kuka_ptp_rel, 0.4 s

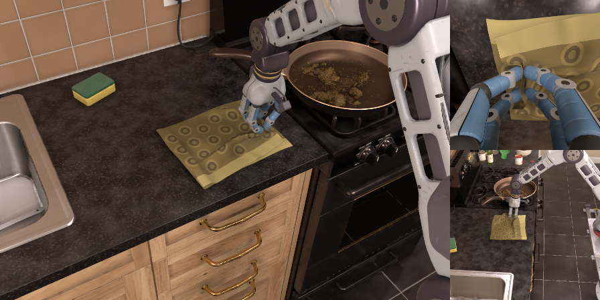R joints 4 34 97 0 42 -94, 890 -38 43, 11 -1 -99, -1 100 -1, 0, tips 18 -9 147, 18 6 147, -18 6 148, -18 -9 148. Torso joints 403. Base. Camera 196 469 772, 62 -37 -69, -50 -87 2

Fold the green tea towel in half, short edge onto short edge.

PTP_REL {A1 0.29, A2 1.78, A3 -1.72, A4 -0.02, A5 3.31, A6 -3.37}
